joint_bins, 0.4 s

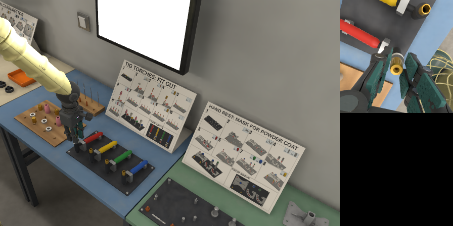R joints 161 -3 -5 129 8 -32 69, 564 -248 114, 1 0 -100, -99 -17 -1, 24. Torso joints 555. Base. Camera 21 -1010 1026, 66 39 -64, 57 -81 10

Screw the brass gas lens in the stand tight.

129 144 137 128 94 129 78 55 128 128 128 128
